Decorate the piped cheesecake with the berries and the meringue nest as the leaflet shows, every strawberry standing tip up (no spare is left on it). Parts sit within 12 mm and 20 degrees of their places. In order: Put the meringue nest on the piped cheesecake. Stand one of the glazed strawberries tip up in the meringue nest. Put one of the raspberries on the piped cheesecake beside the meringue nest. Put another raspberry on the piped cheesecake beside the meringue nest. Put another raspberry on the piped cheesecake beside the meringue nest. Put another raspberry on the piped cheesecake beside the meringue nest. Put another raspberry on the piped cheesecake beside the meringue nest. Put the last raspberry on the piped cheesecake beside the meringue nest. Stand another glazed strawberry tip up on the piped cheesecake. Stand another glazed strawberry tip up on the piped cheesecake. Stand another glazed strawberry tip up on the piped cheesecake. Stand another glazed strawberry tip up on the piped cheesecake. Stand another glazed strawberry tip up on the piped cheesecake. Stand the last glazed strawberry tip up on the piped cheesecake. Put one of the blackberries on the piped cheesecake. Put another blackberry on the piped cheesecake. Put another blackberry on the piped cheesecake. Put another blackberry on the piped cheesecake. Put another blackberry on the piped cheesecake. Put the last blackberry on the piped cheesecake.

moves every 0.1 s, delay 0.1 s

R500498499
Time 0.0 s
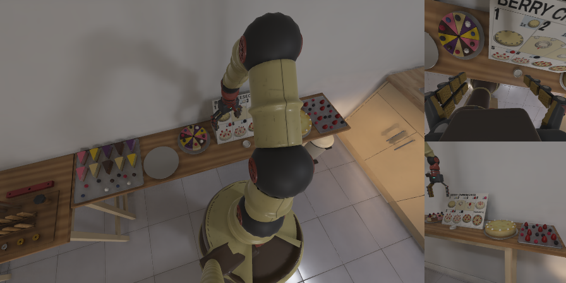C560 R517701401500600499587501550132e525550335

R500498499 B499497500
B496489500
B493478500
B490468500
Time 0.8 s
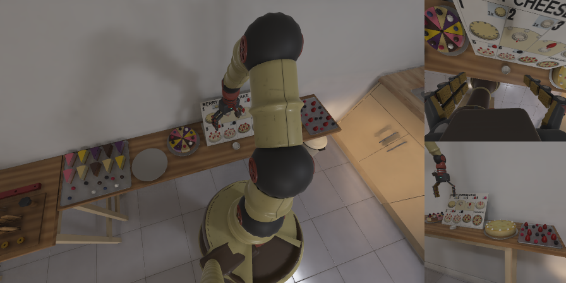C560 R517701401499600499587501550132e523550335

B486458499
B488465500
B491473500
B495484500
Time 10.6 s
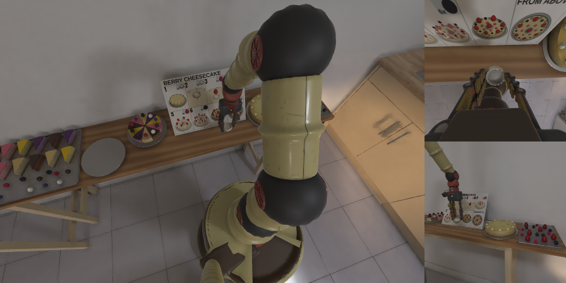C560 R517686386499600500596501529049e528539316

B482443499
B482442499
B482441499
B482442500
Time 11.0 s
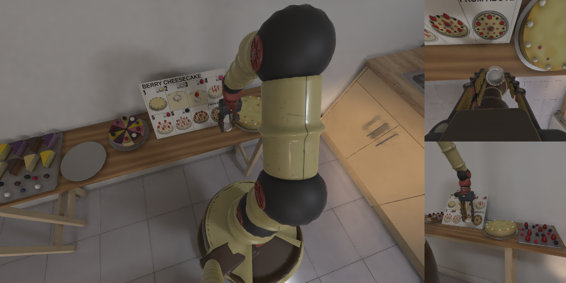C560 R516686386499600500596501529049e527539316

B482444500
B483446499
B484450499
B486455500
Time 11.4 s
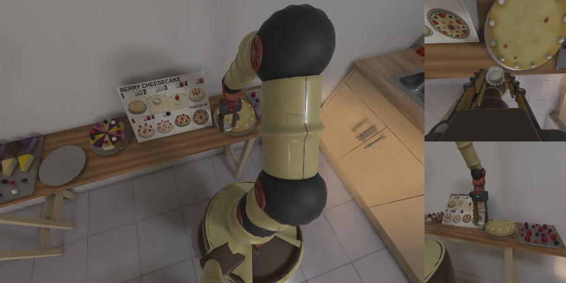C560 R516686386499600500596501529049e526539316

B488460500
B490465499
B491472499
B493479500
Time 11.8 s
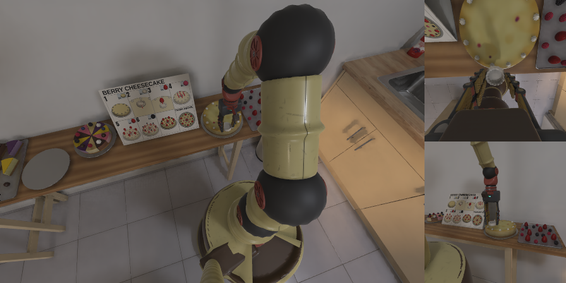C560 R516686386499600500596501529049e526539316

B496487500
R499498498500500499500 B498494500
hold
hold
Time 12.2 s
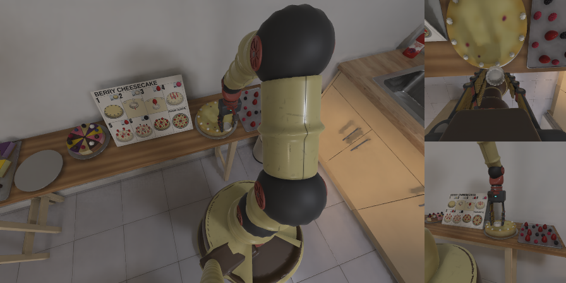C560 R515686386499600500596501529049e525539316

hold
hold
hold
hold
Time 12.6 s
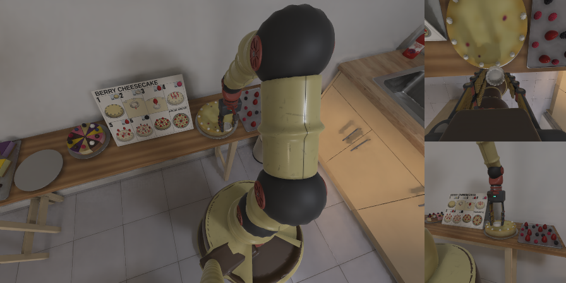C560 R516686386500600499596501529049e527539317

hold
R496496510
R492494522
R487494534
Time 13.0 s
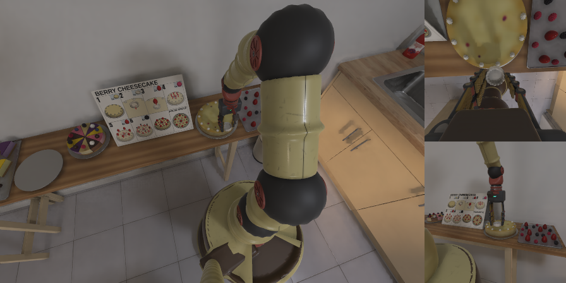C560 R516685388500600500596501529049e526539318

R485496539
R484496541
R484498537501499501500
R487498529
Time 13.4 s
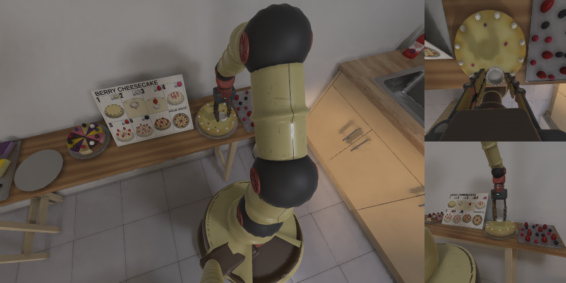C560 R511684401500600499596500529049e523543328

R491498520
R496498509
R499498502
hold
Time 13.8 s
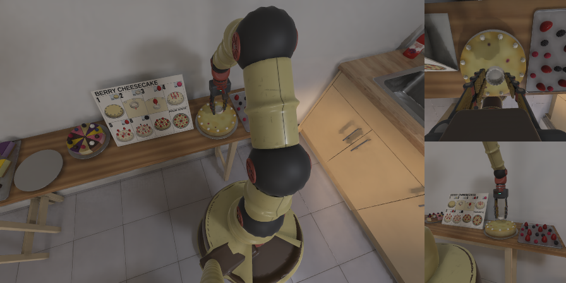C560 R506684412499600499595501530049e522547333

R500498499
R499500499
R497509500
R496518500
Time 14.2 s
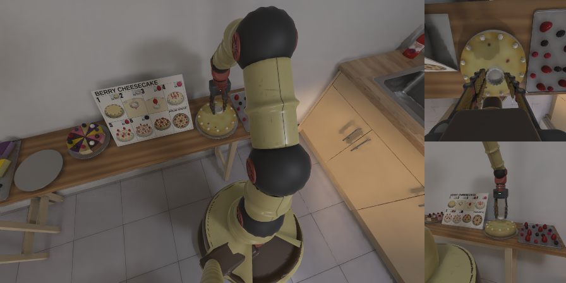C560 R505684412499600500595501530049e521547334

R497524499
R498523499
R499517498
R500509498501500500515
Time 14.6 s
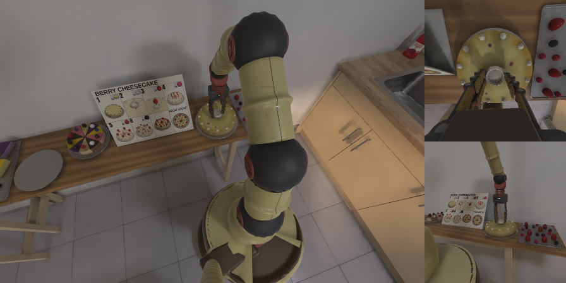C560 R504693412499600499595501530049e520551338

R500503497500500500511
hold
R500499499
hold
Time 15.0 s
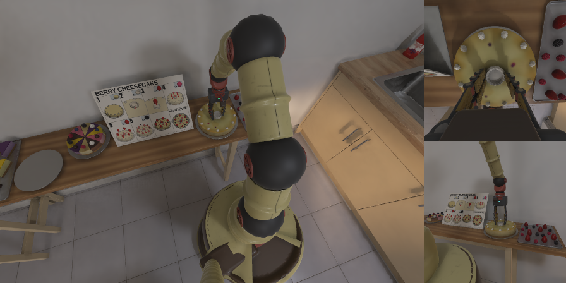C560 R504696412499600499595501530049e519552339

hold
hold
hold
hold
hold
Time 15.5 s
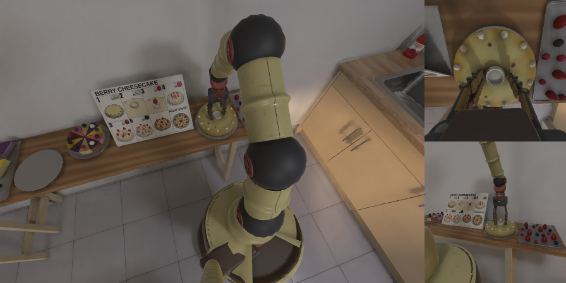C560 R504696412499600499595501530060e520553340

R500484500500499500481
R503471505
R515472520
R528485534500499500500
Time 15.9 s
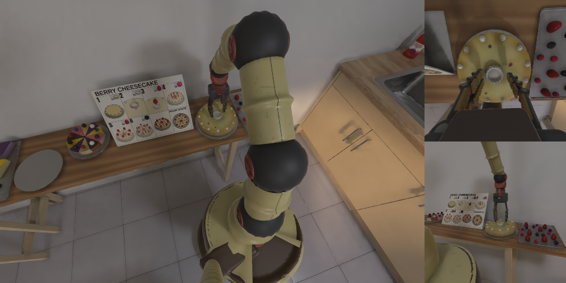C560 R505689414499600499595501531060e520550337

R535499544
R536507547501499499500
R534511545501499499500
R532509544501498499500
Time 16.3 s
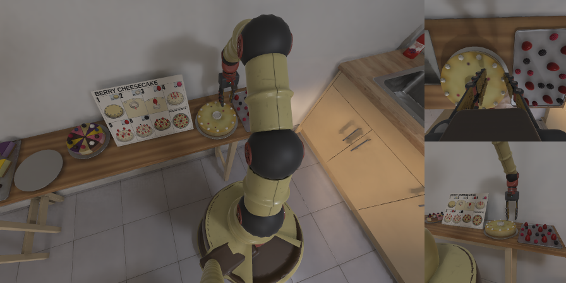C560 R518690432499600499595501532041e525556346

R530509543
R529508541
R524507532502499500500
R517504522
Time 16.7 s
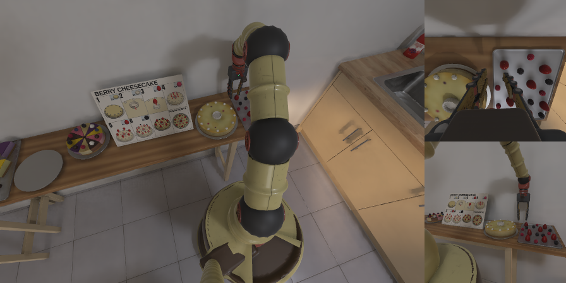C560 R531694450499600498594501534041e531568359

R509501510
R503498502501499499500
hold
hold
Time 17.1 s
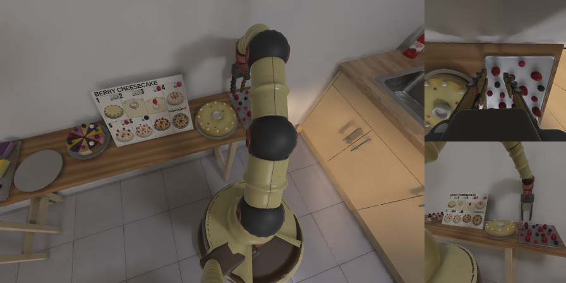C560 R534695454499600499593501536041e533572363

R499499499
hold
R499499499
hold
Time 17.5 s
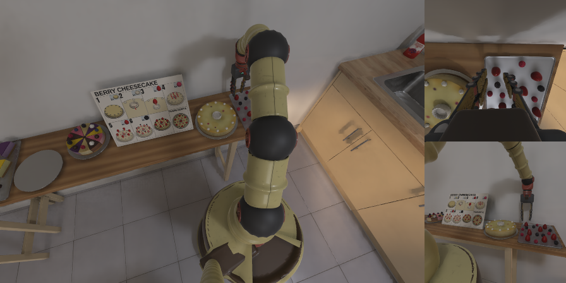C560 R534695454500600499593501536041e533573363

hold
R499498499
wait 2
R500506498
R500515498
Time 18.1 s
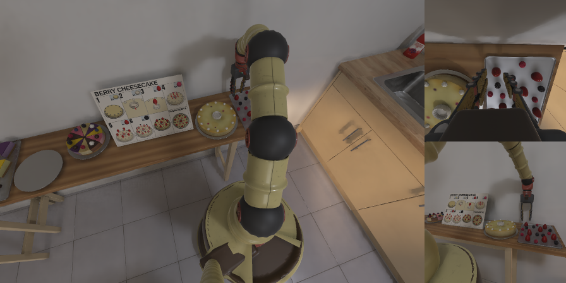C560 R534695455500600499593500536041e533573363

R500520498
R500517500501500500490
R500512499
R500507499
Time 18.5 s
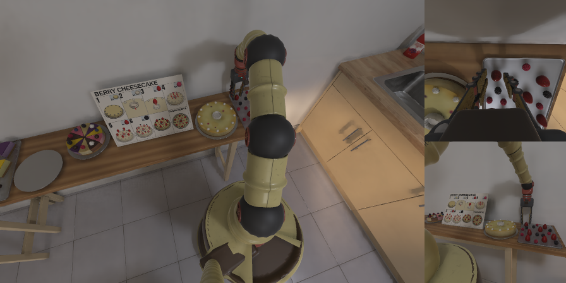C560 R534704454500600499593501536041e533577365

R500501499
hold
R500498498500500500491
hold
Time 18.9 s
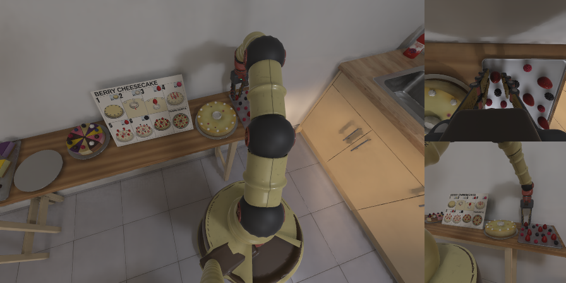C560 R534705455500600500593500536030e533578366

hold
hold
R500496499
R500485499
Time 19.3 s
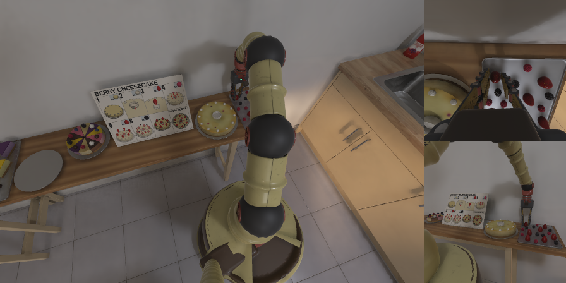C560 R534705455500600500593500536029e533578366

R500471499500501500500
R500458498500502500500
R500454497500503500500
R500461498500503500500
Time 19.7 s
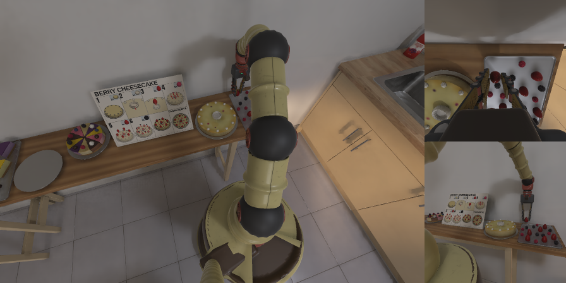C560 R534693454500600500594500534029e533573363

R499474498499503500500
R499488499499502500500
hold
hold
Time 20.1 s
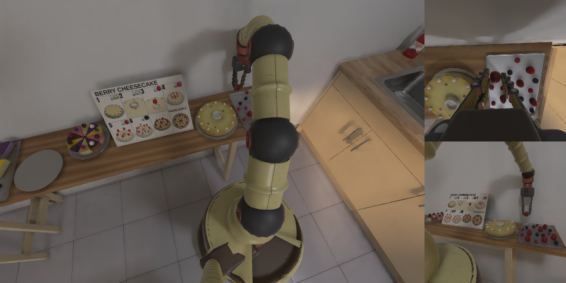C560 R534684455500600500595501531029e533568360

hold
hold
hold
R500497498
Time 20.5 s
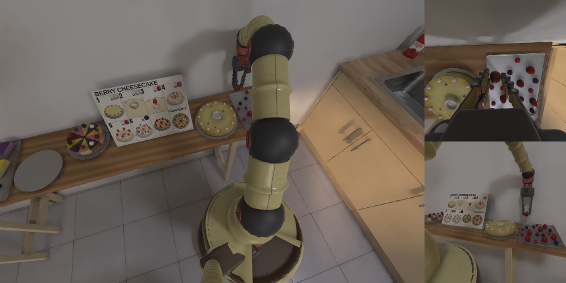C560 R534684454500600500595501530029e533567360

hold
R500497498
hold
R500498498
hold
R496496492
R488491481
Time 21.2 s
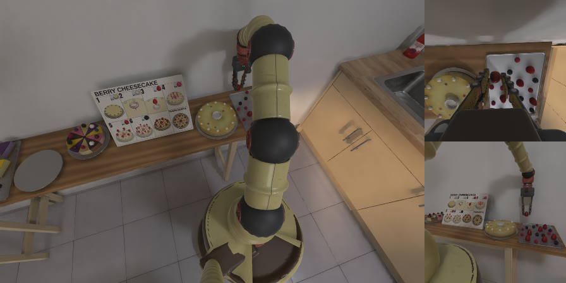C560 R534684454500600500595501530029e533567360

R478487469
R471487460
R468492455
R467496455
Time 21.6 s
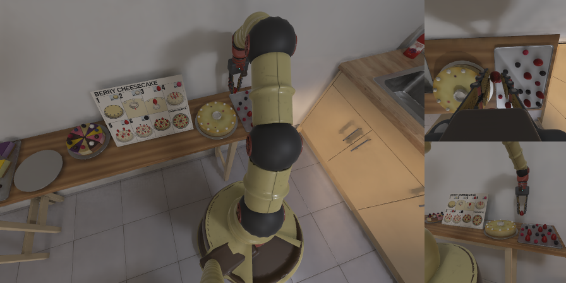C560 R528681445500600500595500530029e530559351

R467500455
R467502456
R468504457
R471508460
